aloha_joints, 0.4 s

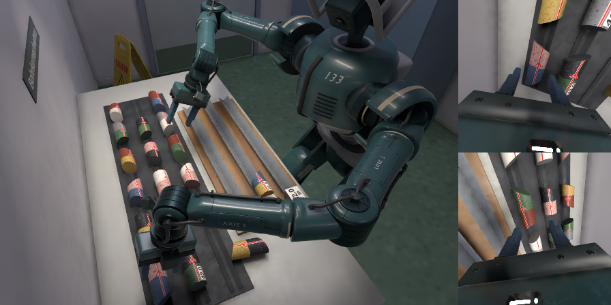R joints 102 55 -100 124 -112 76 -18, 470 -197 110, 48 1 -88, 88 1 48, 56. L joints 91 34 -91 64 83 -76 -59, 646 249 81, 27 -1 -96, -96 0 -27, 56. Torso joints 305. Base. Camera 623 591 732, -27 -66 -70, -92 39 -1
[1.588, 0.587, -1.585, 1.109, 1.456, -1.328, -1.034, 0.50, 1.773, 0.953, -1.742, 2.165, -1.952, 1.324, -0.310, 0.51, 0.305, 0.000, 0.000, 0.000]

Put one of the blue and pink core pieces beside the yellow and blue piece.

[1.555, 0.569, -1.592, 1.093, 1.433, -1.296, -1.028, 0.50, 1.774, 0.951, -1.741, 2.165, -1.951, 1.327, -0.308, 0.51, 0.305, 0.000, 0.000, 0.000]
